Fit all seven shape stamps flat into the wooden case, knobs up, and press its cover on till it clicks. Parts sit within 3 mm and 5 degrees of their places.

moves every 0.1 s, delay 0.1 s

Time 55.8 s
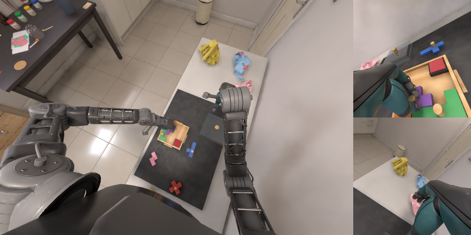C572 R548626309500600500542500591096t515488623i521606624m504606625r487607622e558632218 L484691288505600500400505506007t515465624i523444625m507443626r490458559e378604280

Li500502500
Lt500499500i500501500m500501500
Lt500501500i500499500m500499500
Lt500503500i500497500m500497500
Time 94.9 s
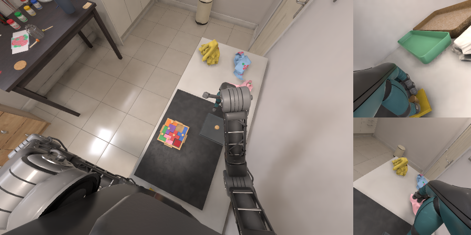C572 R548626309500600500542500591096t515488623i521606624m504606625r487607622e558632218 L457695190505600497418506557016t515468625i523437625m506437626r490460566e366612250

Lt500494499i500505500m500506499
Lt500497499i500501500m500502499
Lt500493498i500502499m500502499r500500499
Lt500491497i500503498m500503498r500500497
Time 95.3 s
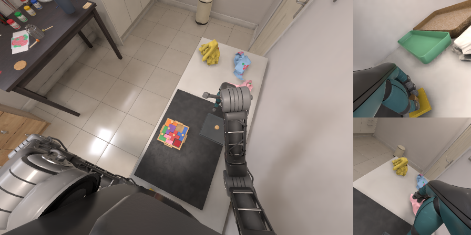C572 R548626309500600500542500591096t515488623i521606624m504606625r487607622e558632218 L457695190505600497418506557008t516464625i524441626m506442626r490460566e366612250

hold
Li499504499m500505498r500500497
Lr500500497
Li499505499
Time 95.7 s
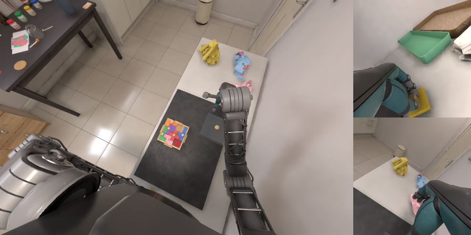C572 R548626309500600500542500591096t515488623i521606624m504606625r487607622e558632218 L457695190505600497418506557006t516462624i524440625m506442625r490460563e366612250

Lr500499497
hold
hold
L500499500r500499498
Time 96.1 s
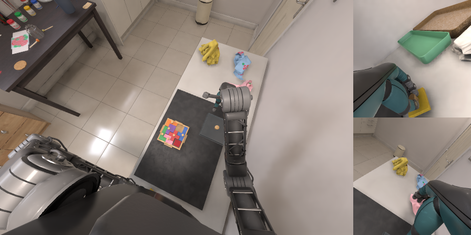C572 R548626309500600500542500591096t515488623i521606624m504606625r487607622e558632218 L457695190505600497418506557006t515462624i524441625m506442625r490459559e366612250

L500497500
L501493501
L501490502
L502487504
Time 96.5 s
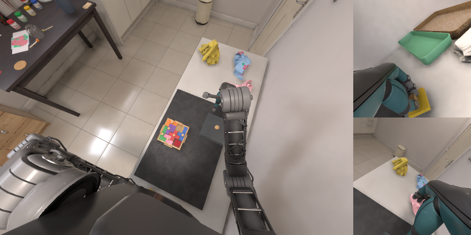C572 R548626309500600500542500591096t515488623i521606624m504606625r487607622e558632218 L458693190505600497418506557006t515462624i524441625m506442625r490458557e366612251

L502484505
L505481510500499500500
L507480514500498500500
L510480521500497500500
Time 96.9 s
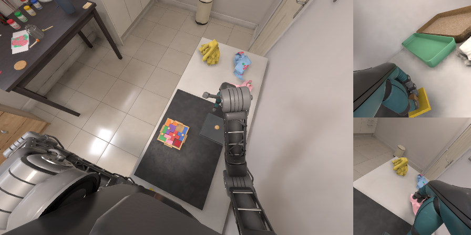C572 R548626309500600500542500591096t515488623i521606624m504606625r487607622e558632218 L459686193505600497417506556006t515462624i524441625m506442625r490458557e365609252

L511482525500497500500
L514484529500497500500
L514486532501498500500
L515488534501498500500
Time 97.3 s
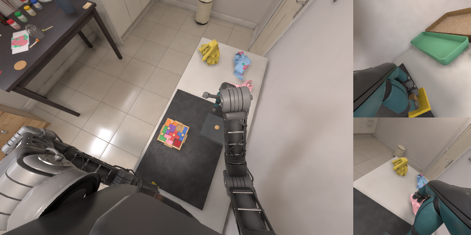C572 R548626309500600500542500591096t515488623i521606624m504606625r487607622e558632218 L464679204505600497415506553006t515462624i524441625m506442625r490458557e365607257

L515489536500497500500
L516492536500497500500
L517494536500497500500
L516496536500497500500t501493498m500503499r500499500e509497519
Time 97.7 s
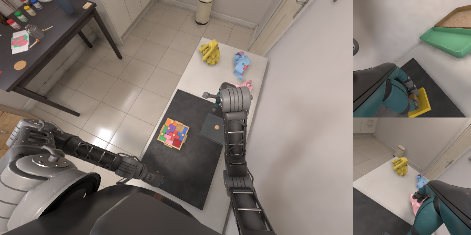C572 R548626309500600500542500591096t515488623i521606624m504606625r487607622e558632218 L470675218505600498413505550006t515462624i524441625m506442625r490458557e367605264

L516496537500497500500
L515498537500497500500
L515499536500497500500
L515500536500497500500
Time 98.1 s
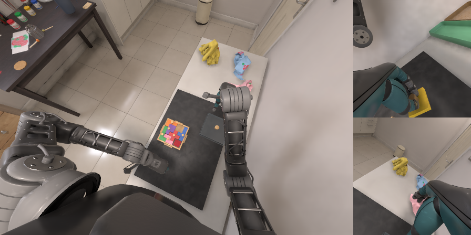C572 R548626309500600500542500591096t515488623i521606624m504606625r487607622e558632218 L477674233505600497411505546006t516463625i524441625m506442626r490457557e371604271

L516499536
L517500536500497499500
L518500537
L517500536500497500500
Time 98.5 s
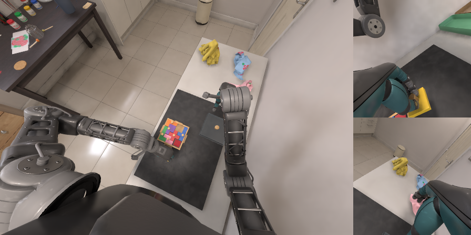C572 R548626309500600500542500591096t515488623i521606624m504606625r487607622e558632218 L484674247505600497410506542006t516463625i524441625m506442626r490457557e374603277

L518499536501497500500
L517500536501497500500
L516501537500497500500
L516502538500497500500
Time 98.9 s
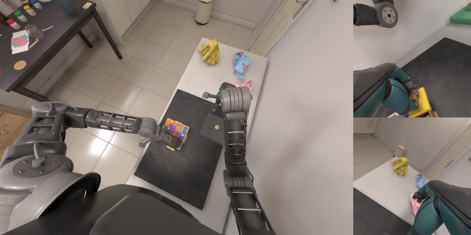C572 R548626309500600500542500591096t515488623i521606624m504606625r487607622e558632218 L491674262505600498408506539006t516463625i524441625m506442626r490457557e380604281

L517502537500497500500
L517503537500497500500
L516504536
L515504535501498500500
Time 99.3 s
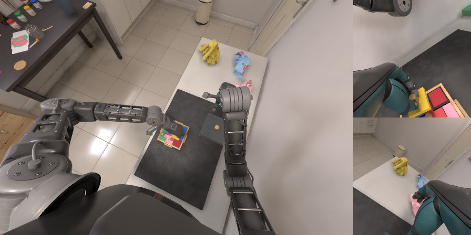C572 R548626309500600500542500591096t515488623i521606624m504606625r487607622e558632218 L498675277505600498407506535006t516463625i524441625m506442626r490457557e386605286

L514505531501497500500e515501509
L511509524500497500500
L507514518500497500500
L503518510
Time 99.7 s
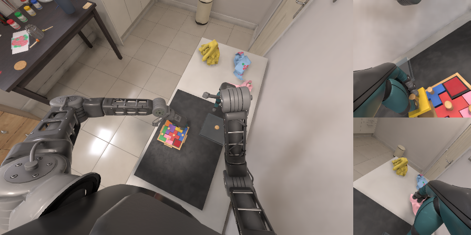C572 R548626310500600500542500591096t515488623i521606624m504606625r487607622e558632218 L503678289505600498405506532006t516463625i524441625m506442626r490457557e392607289

L500518504
L499516500t502493498i498505498m500504498
L500513499
L501509499
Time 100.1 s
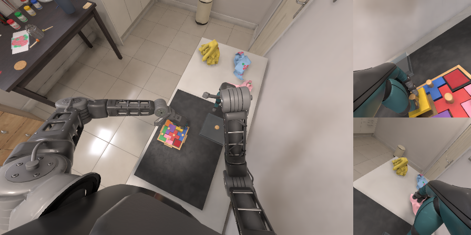C572 R548626309500600500542500591096t515488623i521606624m504606625r487607622e558632218 L503685291505600498405505531006t516463625i524441625m506442625r490457557e395609288

L501505499
L500502500
hold
hold
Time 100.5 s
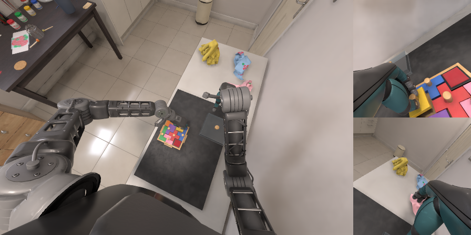C572 R548626309500600500542500591096t515488623i521606624m504606625r487607622e558632218 L503687290505600499405506531006t517463625i523441625m506443625r490457557e395610288

L499500500500501500500
L498501500500502501500
L498501500501503501500
L499501500501503501500
L500501499500504500500
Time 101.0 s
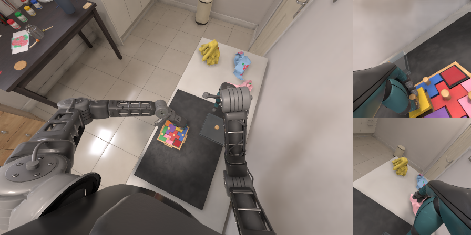C572 R548626309500600500542500591096t515488623i521606624m504606625r487607622e558632218 L503687290504600499406504534006t517463625i523441625m506443625r490457557e395610288

L500502499500503501500t500493498m500502499
L500501500500502501500
hold
hold
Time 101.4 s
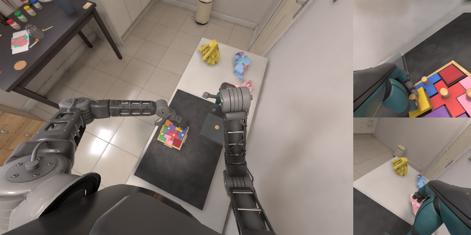C572 R548626309500600500542500591096t515488623i521606624m504606625r487607622e558632218 L503688290503600499407503537006t516463625i523441625m506442625r490457557e396610289

hold
hold
L499500499500499500500
L498501499
L498502499500499500500
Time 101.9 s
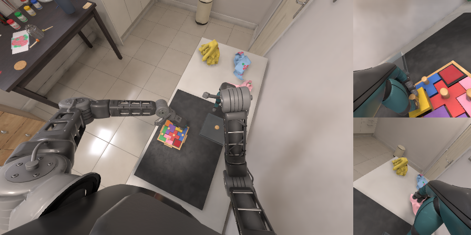C572 R548626309500600500542500591096t515488623i521606624m504606625r487607622e558632218 L502688290503600499407503537006t516463625i523441625m506442625r490457557e396610289

L500503499500499500500
L500503499
L500503500
L500503500t499493498
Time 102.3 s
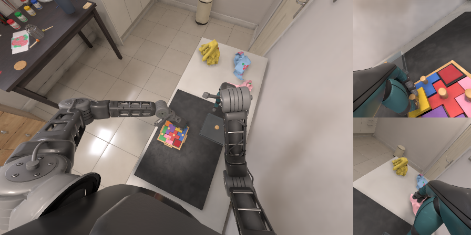C572 R548626309500600500542500591096t515488623i521606624m504606625r487607622e558632218 L502689290503600499407504536006t516463625i523441625m506442625r490457557e396611288

L500503500
L500503500
L500503500
L500503500
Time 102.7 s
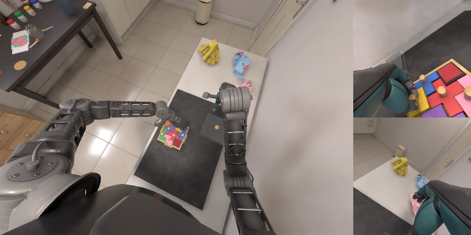C572 R548626309500600500542500591096t515488623i521606624m504606625r487607622e558632218 L502690290503600499407503536006t515463625i523441625m506442625r490457557e396611288

L501503500
L500503500
L500502500
hold
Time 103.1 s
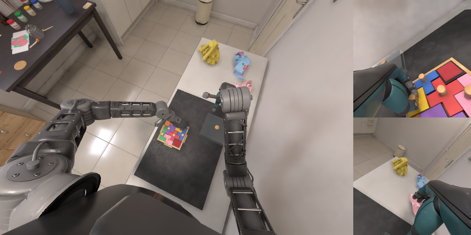C572 R548626309500600500542500591096t515488623i521606624m504606625r487607622e558632218 L502691290503600499407503536006t515463625i523441625m506442625r490457557e397612288

hold
L501500500500498500500
L501499500500496500500
L501499500
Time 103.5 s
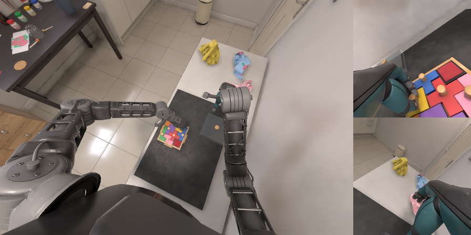C572 R548626309500600500542500591096t515488623i521606624m504606625r487607622e558632218 L502692290503600499406503534006t515463625i523441625m506442625r490457557e397612288

Lt501495498i500503499
Lt500498500i500501500m500501500
Lt500501500i500499500m500499500
Lt500503500i500497500m500497500
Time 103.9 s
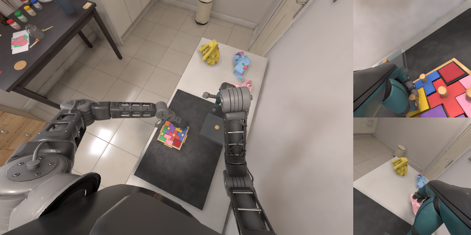C572 R548626309500600500542500591096t515488623i521606624m504606625r487607622e558632218 L503691290503600499405503532007t515464625i524441625m506442626r490457557e396612287

Lt500505500i500495500m500495500
Lt500510500i500491500m500491500r500501504
Lt500507500i500495500m500494500r500501505
Li500499500m500497500r500501505
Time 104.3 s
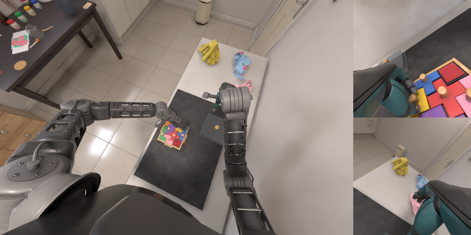C572 R548626309500600500542500591096t515488623i521606624m504606625r487607622e558632218 L503691290503600499405503532022t515471625i524433625m506435625r490458559e396612287

Lr500501505
Li500501500r500501504
hold
hold
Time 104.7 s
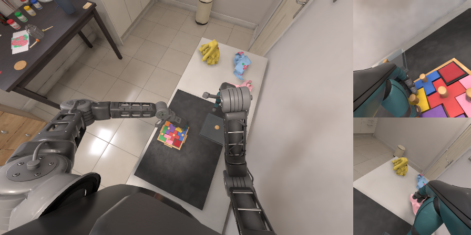C572 R548626309500600500542500591096t515488623i521606624m504606625r487607622e558632218 L503691290503600499405503532024t515473625i524434625m506433625r490459565e396612287

L500496500t500501500i500499500m500499500
L500490500
L498480500500499499500
L494474499
L483478499
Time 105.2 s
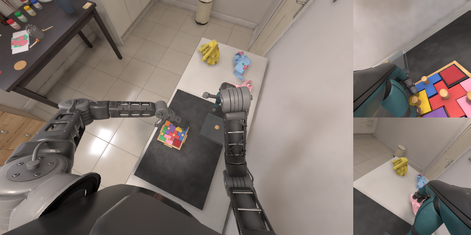C572 R548626309500600500542500591096t515488623i521606624m504606625r487607622e558632218 L502687290504600499405504532026t515474625i524433625m506432625r490459566e395610288

L471488499
L463498498
L463504497
L473515497500500499500
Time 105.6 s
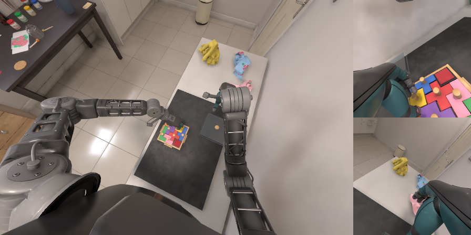C572 R548626309500600500542500591096t515488623i521606624m504606625r487607622e558632218 L492681289504600499405504531026t515474625i524433625m506432625r490459566e385604286

L485523497
L494523498
L499516499
L500508500
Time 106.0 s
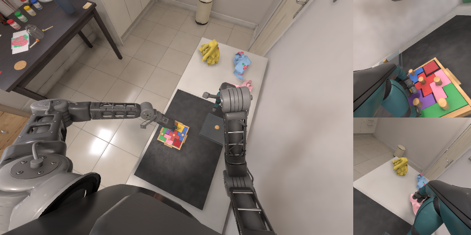C572 R548626309500600500542500591096t515488623i521606624m504606625r487607622e558632218 L485689288505600499405505531026t515474625i524433625m506432625r490459566e381603283

hold
hold
hold
Lt500493500i500505500m500505500
hold
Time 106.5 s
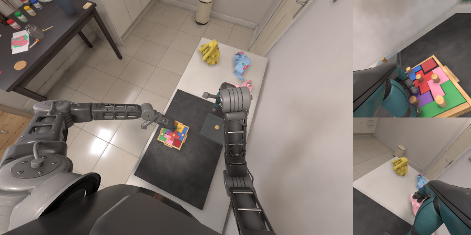C572 R548626309500600500542500591096t515488623i521606624m504606625r487607622e558632218 L485691288505600499405505531026t515474625i524433625m506433625r490459566e381604283

Li500505500m500505500
Lt500494500i500505500m500506500
Lt500495500i500505500m500505500
Lt500494500i500505500m500506500
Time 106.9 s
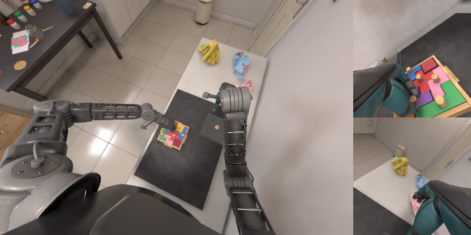C572 R548626309500600500542500591096t515488623i521606624m504606625r487607622e558632218 L485691288505600499405505531011t515466625i524440626m506440626r490459566e381604283

Lt500497499i500501500m500502499
Lt501492497i499502499m500503498r500500499
Lr500500497
Lt500492498i499504499m500505499
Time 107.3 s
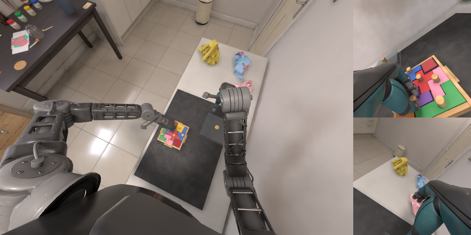C572 R548626309500600500542500591096t515488623i521606624m504606625r487607622e558632218 L485691288505600499405505531009t515464625i524441626m506441626r490459565e381604283

Lm500505498r500500497
Lr500500497
hold
hold
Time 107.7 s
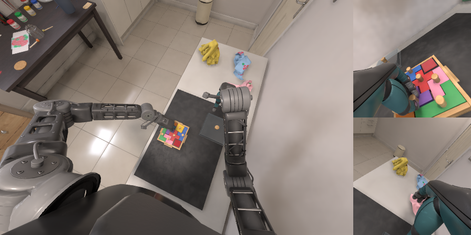C572 R548626309500600500542500591096t515488623i521606624m504606625r487607622e558632218 L485691288505600499405505531007t515464625i523442626m507442625r490459561e381604283

L500500499r500499498
L499501498
hold
Lt500495498m500502499
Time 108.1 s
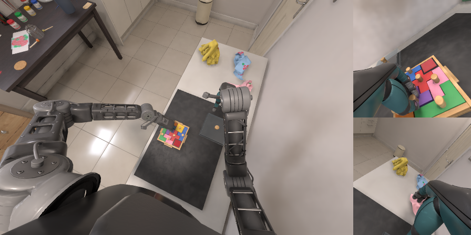C572 R548626309500600500542500591096t515488623i521606624m504606625r487607622e558632218 L484691288505600499405505531007t515464625i523442626m507442625r490458559e381604283

Lt500498500i500501500m500501500
Lt500501500i500499500m500499500r500500501
Lt500503500i500497500m500497500
Lt500505500i500495500m500495500
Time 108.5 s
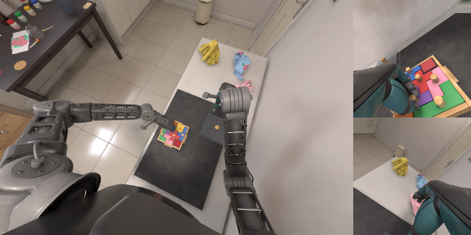C572 R548626309500600500542500591096t515488623i521606624m504606625r487607622e558632218 L484691288505600499405505531009t515465625i524441626m507441626r490458559e381604283

Lt500510499i500491499m500490499r500501503
Lt500507500i500494500m500494500r500501504
Li500497500r500501505
hold
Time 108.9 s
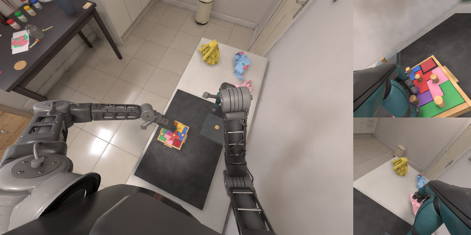C572 R548626309500600500542500591096t515488623i521606624m504606625r487607622e558632218 L484691288505600499405505531026t515473625i524433625m507432625r490459563e381604283

Lr500500502
Lt500499500r500500501
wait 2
L500498500
L500496500
L500493500
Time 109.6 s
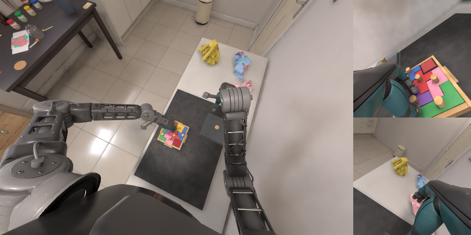C572 R548626309500600500542500591096t515488623i521606624m504606625r487607622e558632218 L484690288505600499405505532025t515473625i524433626m507433626r490460566e381604283

L499489500t500505500i500495500m500496500
L500484500499496500500t500512500i500489500m500489500e494490502
L501480500499492500500
L505479500500487500500
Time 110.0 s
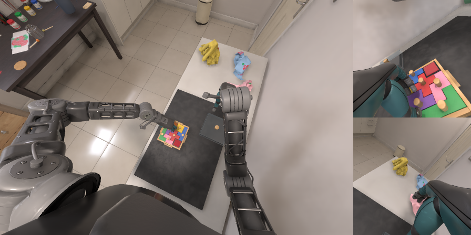C572 R548626309500600500542500591096t515488623i521606624m504606625r487607622e558632218 L484685288505600499404505528040t515480625i524426626m507425626r490460566e380602283

L510480499500483500500
L521485499500481500500
L532491501500481499500
L539496501500481499500
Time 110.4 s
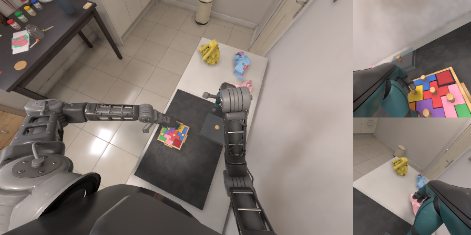C572 R548626309500600500542500591096t515488623i521606624m504606625r487607622e559632218 L490678288505600500400505505048t515485625i524422626m507422626r490460566e378602282

L539498501500480500500
L539499501500480500500
L540499500500480500500
L541499500500480500500
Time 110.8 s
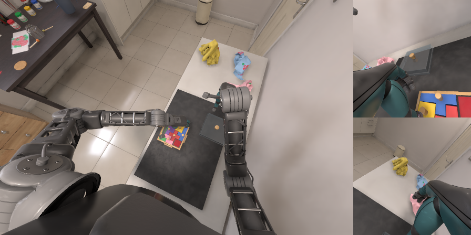C572 R548626309500600500542500591096t515488623i521606624m504606625r487607622e558632218 L506678288505600501403505478048t515485625i524422626m507422626r490460566e389615279

L540499500500480500500
L540499500501481500500
L540500499501481500500
L540500499500481500500e547522485
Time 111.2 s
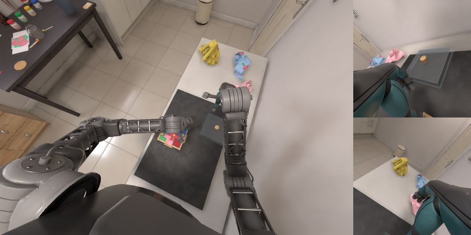C572 R548626309500600500542500591096t515488623i521606624m504606625r487607622e558632218 L522677288505600502412505452048t515485625i524422626m507422626r490460566e405629273

L540500498500481500500e548517485
L540500499501481500500e550514484
L540500499501481500500e551510483
L540500500500485500500
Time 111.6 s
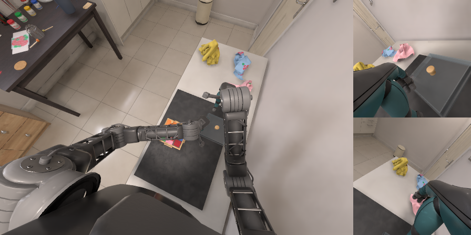C572 R548626309500600500542500591096t515488623i521606624m504606625r487607622e558632218 L539677288504600503428505430048t515485625i524422626m507422626r490460566e425636266

L540500501500489500500
L539501503501494500500
L537503501
L533506500e531489505
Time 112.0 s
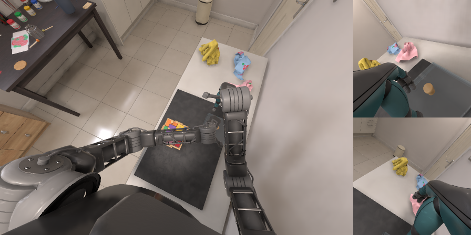C572 R548626309500600500542500591096t515488623i521606624m504606625r487607622e558632218 L555678288503600504439505421048t515485625i524422626m507422626r490460566e444636262

L528509499e526486511
L517513501e515488514
L507517501e506492512
L499518501e500495509
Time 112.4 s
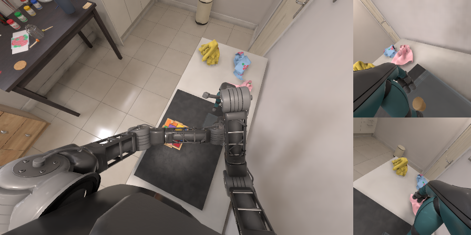C572 R548626309500600500542500591096t515488623i521606624m504606625r487607622e558632218 L565682288503600505439506421048t515485625i524422626m507422626r490460566e455632264

L499515500e500496507
L500510500e500497506
L500506500e500497506
hold
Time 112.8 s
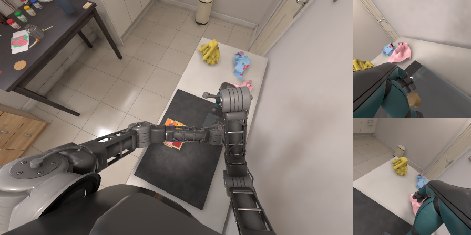C572 R548626309500600500542500591096t515488623i521606624m504606625r487607622e558632218 L564687288503600505439506421048t515485625i524422626m507422626r490460566e456630268

L500501500
hold
hold
Lt500492500i500506500m500506500
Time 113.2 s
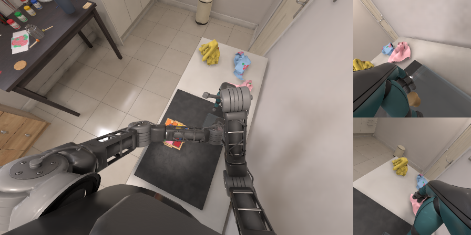C572 R548626309500600500542500591096t515488623i521606624m504606625r487607622e558632218 L564688288503600504439506421048t515485625i524422626m507422626r490460566e456629269

hold
Lt500493500i500506500m500506500
Lt500494500i500506500m500506500
Lt500495500i500506500m500506500
